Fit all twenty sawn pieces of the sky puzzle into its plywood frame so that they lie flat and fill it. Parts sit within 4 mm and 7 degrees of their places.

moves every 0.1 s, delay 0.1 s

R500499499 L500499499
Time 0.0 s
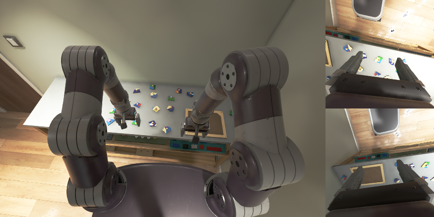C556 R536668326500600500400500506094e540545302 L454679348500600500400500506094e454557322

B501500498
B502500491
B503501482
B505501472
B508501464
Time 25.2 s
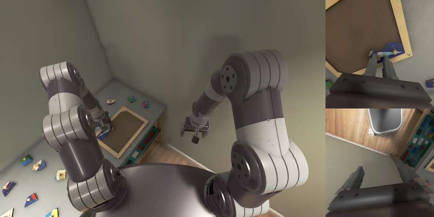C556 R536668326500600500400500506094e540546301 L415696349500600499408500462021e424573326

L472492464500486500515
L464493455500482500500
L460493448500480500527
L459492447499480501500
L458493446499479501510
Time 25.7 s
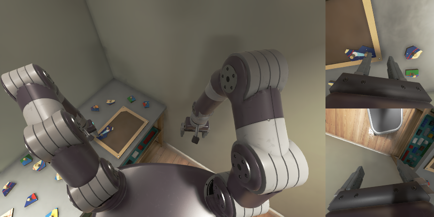C556 R536668326500600500400500506094e541546301 L400692330501600500420501440048e412568315

L458494446499479500500
L457496446499479500500
L457499446499479501500
L458502445499479501500
L458503445499479501500
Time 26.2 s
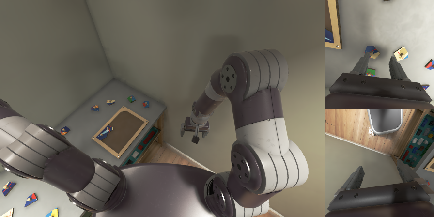C556 R536668327500600500400500506094e541546302 L377690302501600500449501414058e395567293

L458504446499479501500
L458505447499479501500
L459505448499480501500
L464504453499482501500
L470504461499485501500
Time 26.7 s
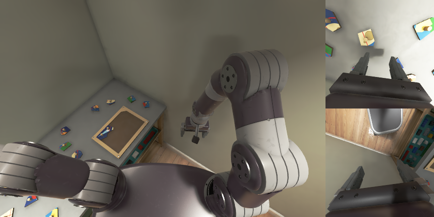C556 R536668327500600500400500506094e541546302 L354693274501600501485501401058e385573271

L478507471499489501500
L486507481499493501500
L493506490499496501500
L497504496
hold
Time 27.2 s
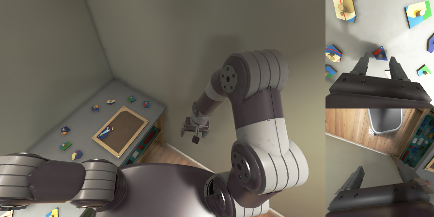C556 R536668327500600500400500506094e541546302 L344697260500600500503500400058e381581262

hold
hold
hold
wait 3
L501501500500500500491
L501503500
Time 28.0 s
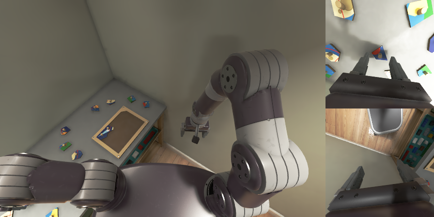C556 R536668327500600500400500506094e541546302 L343697260500600500503500400048e381581262

L501504500500500500491
L501504500
L501504500500500500490
L501505500
L501505500
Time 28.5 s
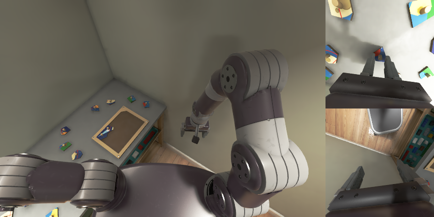C556 R536668327500600500400500506094e541546302 L343700260500600500504500400029e380584262

L501504499
L501504499
L501503500
hold
L500499500
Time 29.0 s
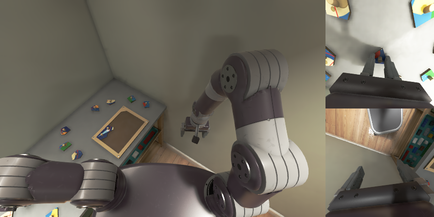C556 R536668327500600500400500506094e541546302 L344703260500600500504500400029e380586262

L500499500500500501471
hold
hold
hold
hold
hold
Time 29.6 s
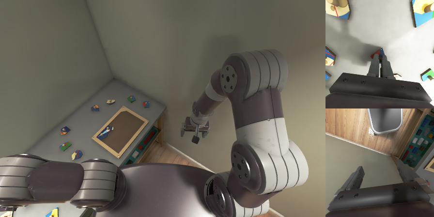C556 R536668327500600500400500506094e541546302 L343703260500600500504500400011e380586262

L502495500
L503490501500501500500
L508482507500503500500
L516477514500506499500
L527478525500512499500
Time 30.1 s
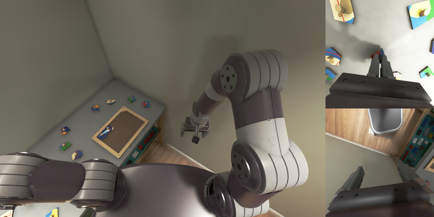C556 R536668327500600500400500506094e541546302 L346697263499600500500500400011e381581263

L537483536501517499500
L544488542501519500500
L547491545500520500500
L549492547500522499500
L550494548501522499500
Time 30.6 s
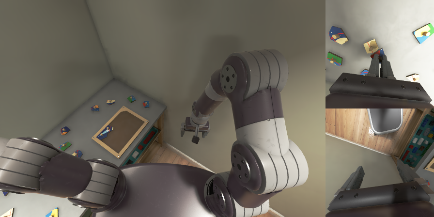C556 R536668327500600500400500506094e541546302 L369690286499600499464499407011e392566280

L549497548501522499500
L549500548501522499500
L549502548501522499500
L550505547500522499500
L549506547500521500500
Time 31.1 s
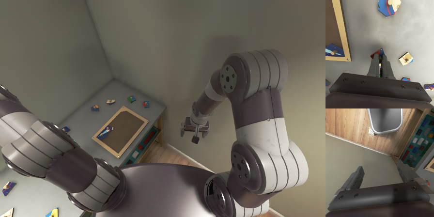C556 R536668327500600500400500506094e541546302 L395690311499600500430499429011e405565303

L547506545501520500500
L543506540501518500500
L537506533500516500500
L527508524500511500500
L519511515501507500500
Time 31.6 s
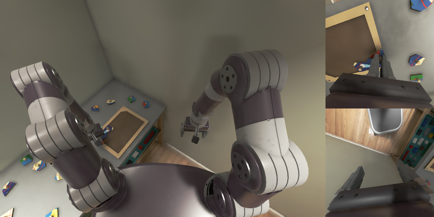C556 R536668326500600500400500506094e540546301 L414694330499600500412499452011e420567318

L510510507501504500500
L504506503
L502503500
L501501499500500500500
hold
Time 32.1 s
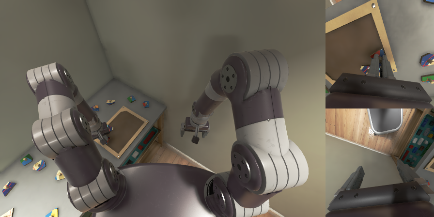C556 R536668326500600500400500506094e541546301 L417698333499600500410500456011e423572322

hold
hold
hold
L500498499
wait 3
L501500499
L501501499
hold
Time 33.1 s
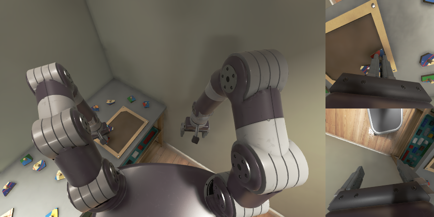C556 R536668326500600500400500506094e540546301 L417698333499600500410500456011e423572322

L500500499
hold
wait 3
L500500500
L500502500
L500502499
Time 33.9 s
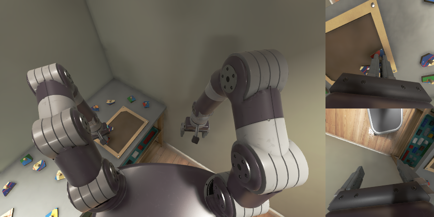C556 R536668327500600500400500506094e540546302 L417698333499600500410500456011e423572322

L501502499
L501502499
L500502499
L499501499
L498501499
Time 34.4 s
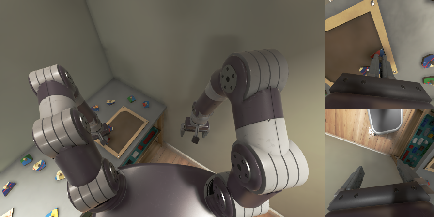C556 R536668326500600500400500506094e540546301 L417700333499600500410500456011e422574323

L498502499
L499502500
L500501499
L500501499
L500502499
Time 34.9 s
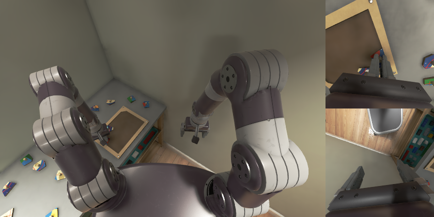C556 R536668326500600500400500506094e540546301 L416701333499600500410500456011e422575323

hold
hold
hold
L500499499500500500515
L500499499500500500510
hold
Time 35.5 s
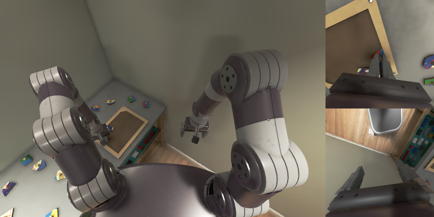C556 R536668326500600500400500506094e540546301 L416702333499600500410500456026e422576323

hold
hold
hold
L501499500500500500505
hold
L500498499
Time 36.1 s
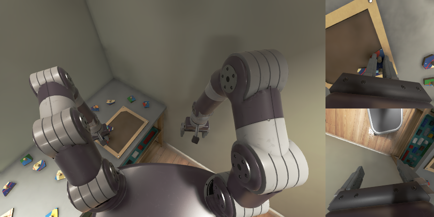C556 R536668326500600500400500506094e541546301 L416702333500600500410500456021e422576323

L500495499
L500489497
L499482494
L495480487500500500504
L489485475
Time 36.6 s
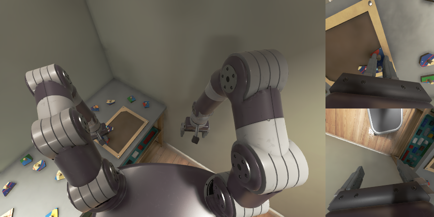C556 R536668326500600500400500506094e540546301 L415696332499600500410500456021e421569320

L483490461500500500510
L478492450
L475492443500500500512
L474491440
L480492452
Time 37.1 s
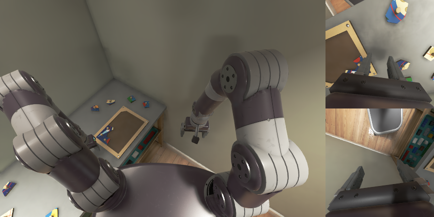C556 R536668326500600500400500506094e541546302 L406692311500600501410500456046e411565305

L489495477
hold
L498498500498500500512
L491497480
L479497455500501501500
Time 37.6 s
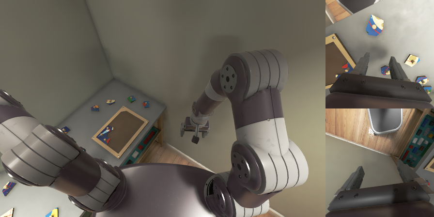C556 R536668327500600500400500506094e541546302 L401690298500600500410500456058e407564293

L473499440e480501449
Re499499503 L471502437e498507444
Re499499503 L472504439499500500500e506511448
L472504439
L474503442
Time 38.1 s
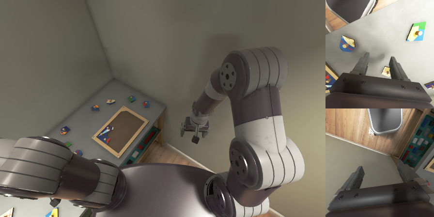C556 R536668327500600500400500506094e541545303 L386691267500600501410501457058e402567263

L478505448
L482506458
L487507469
L493507482
L497505491
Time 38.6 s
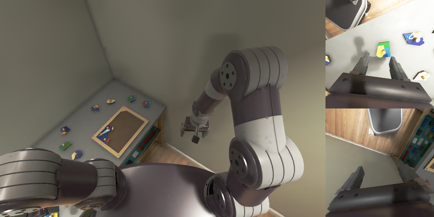C556 R536668327500600500400500506094e541545303 L376694246500600501410501457058e399571251

L499503496
hold
hold
hold
hold
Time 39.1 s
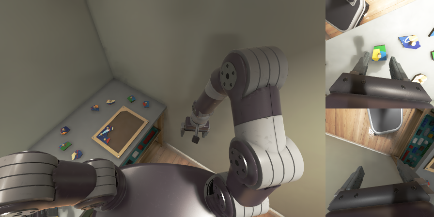C556 R536668327500600500400500506094e541545303 L375696243500600500410500457058e398573249

hold
L501499501
hold
hold
L501499500500500500491
L501501500
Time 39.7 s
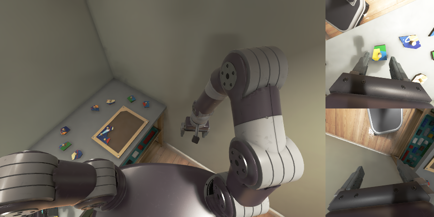C556 R536668327500600500400500506094e541545303 L375696244500600500410500457058e398573249

L501504500500500500490
L501505500
L501505500
L501505500500501500490
L500505500
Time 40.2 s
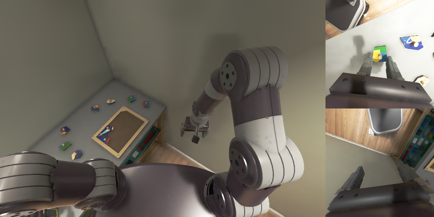C556 R536668327500600500400500506094e541545303 L376699244500600500409500458029e397576249

L500505500
L501505500
L502504500
L501502500
hold
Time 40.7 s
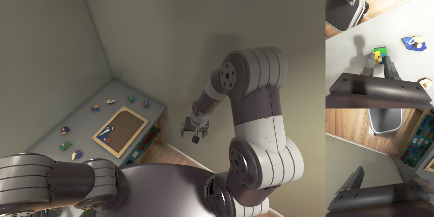C556 R536668327500600500400500506094e541545303 L376702244500600500409500458029e396578249

hold
L501499500500500500471
hold
hold
hold
hold
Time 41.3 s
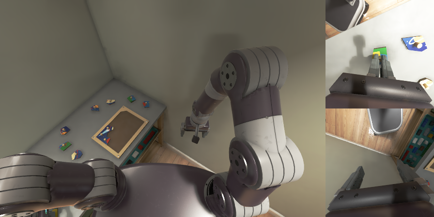C556 R536668327500600500400500506094e541545303 L376702244500600500409500458011e396578249

hold
L501496500
L501492501
L503483508500499500500
L506477518
Re501501496 L511478532500498500500e504487510
L517483545500497500500e506480532
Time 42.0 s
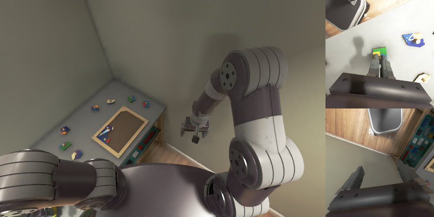C556 R536668327500600500400500506094e541545303 L377694249500600500410500457011e398570255

L523487555500496500500e510483540
L527490559501496500500e514488543
L532493560501496499500
L536493559501496499500
Re500500501 L539495557501496499500e527495543
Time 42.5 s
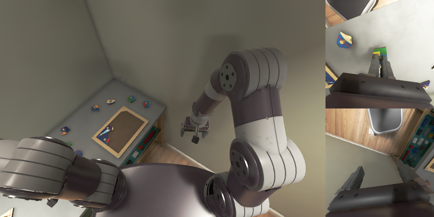C556 R536668327500600500400500506094e541546302 L391689279500600499413499450011e406563278

L542499554501496499500e532499542
Re500500500 L546502553501496499500e537503538
L548504549501495500500e535505539
L550506546501495500500e535506540
L548506542500495499500
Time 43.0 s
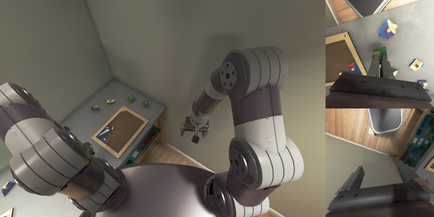C556 R536668327500600500400500506094e540545303 L414690307500600500417500445011e421564303

L542504536500496499500
L536502530501497500500
L527505521501498500500
L518509513
L509509508
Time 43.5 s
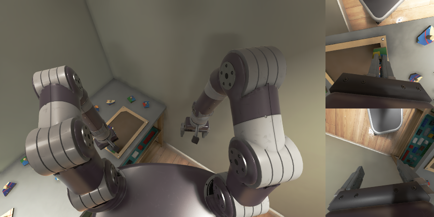C556 R536669327500600500400500506094e540545303 L433695322499600500420499440011e436569315

L503505504
L500502501
hold
hold
L501499499
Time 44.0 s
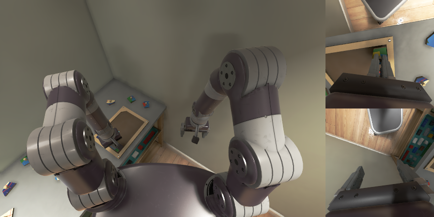C556 R536669327500600500400500506094e540545303 L434697324500600500420500440011e437571315

hold
hold
L500499498
L500499498
hold
hold
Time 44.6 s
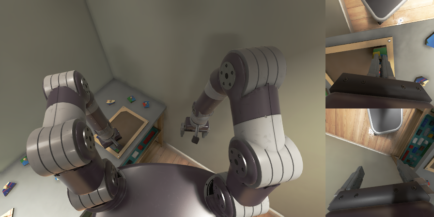C556 R536669327500600500400500506094e540545303 L435697323500600500420500440011e437571314

L500500499
L500501499
hold
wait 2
L501500499500499500500
L501501499
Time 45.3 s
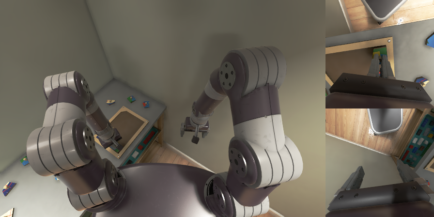C556 R536669327500600500400500506094e540545303 L434698323500600500420500440011e437571315

L501502499
L500502499
L500501499
L500501499
L501502499
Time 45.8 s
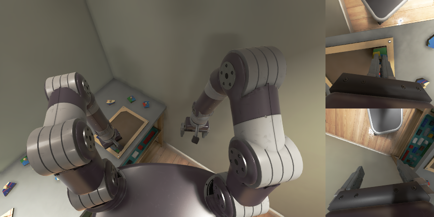C556 R536668327500600500400500506094e540545303 L435699323500600500420500439011e437573315

L501502499
L501502498
L501501497
L500501497
L500502498
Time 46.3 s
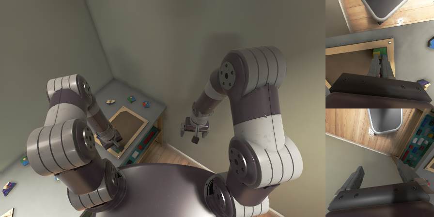C556 R536669327500600500400500506094e540545303 L435700323500600500420500439011e438574314

L501502498
L501502499
L501502499
hold
L501502499
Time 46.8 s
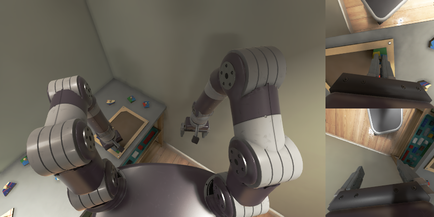C556 R536669327500600500400500506094e540546303 L435702323500600500420500439011e438575314

hold
hold
L500499499500500500514
L500499499500500500510
hold
hold
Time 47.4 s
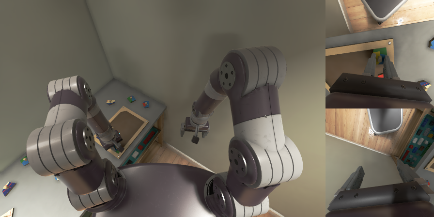C556 R536668327500600500400500506094e540545303 L435702322500600500420500439021e437575314

L501498499
L501495499
L499489498
L496481496
L487481489500500499505
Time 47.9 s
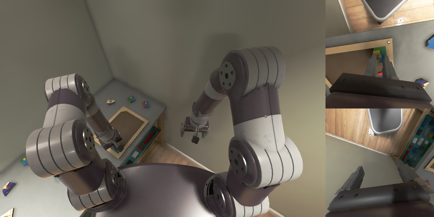C556 R536669327500600500400500506094e540545303 L434697322500600500420500439021e437570313

L475487481
L464493472500500500510
L454496464
L449496458500500501512
L448496454
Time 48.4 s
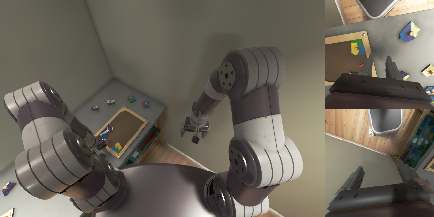C556 R536668327500600500400500506094e540546303 L413692307501600501420502440047e423567296

L448496451499499501511
L448496450
L448497450
L450497449
L452497448
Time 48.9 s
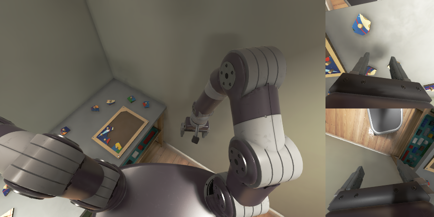C556 R536668327500600500400500506094e540546304 L386690282501600502421502439058e406567276

L452498447
L454500447
L455501446
L457503445
L458505444
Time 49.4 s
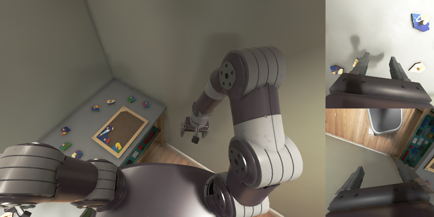C556 R536668327500600500400500506094e540546304 L363690257501600502421502439058e398571261

L459506443
L461505442
L464504443
L468503447
L475504456
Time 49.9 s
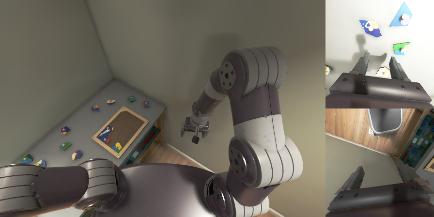C556 R536668327500600500400500506094e541545304 L343693227501600501421502439058e389585244

L482506467
L489507479
L494507488
L498504495
hold
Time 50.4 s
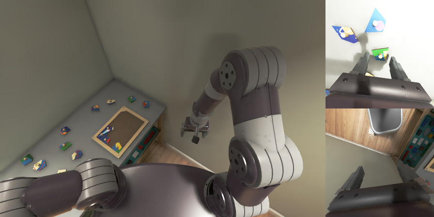C556 R536668327500600500400500506094e541545304 L335697214501600501421501439058e386597236

L501500500
hold
hold
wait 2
L501498502
hold
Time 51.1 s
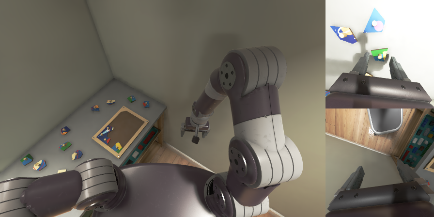C556 R536668327500600500400500506094e541546304 L335697214500600500421500439058e386598236

L501499501
hold
hold
L501499500500500500490
L501501500
L500504500500500500490
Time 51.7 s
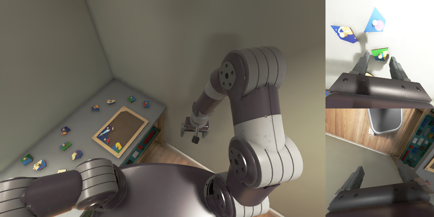C556 R536668327500600500400500506094e541546304 L335697215500600500421500439049e386598236

L500505500
L500504500500500500490
L501504500
L501505501
L501505501
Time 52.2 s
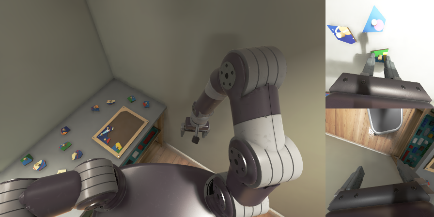C556 R536668327500600500400500506094e541546304 L335700214501600500421501439029e385601236

L501504500
L501503500
L501501500
hold
L501499500500500501471
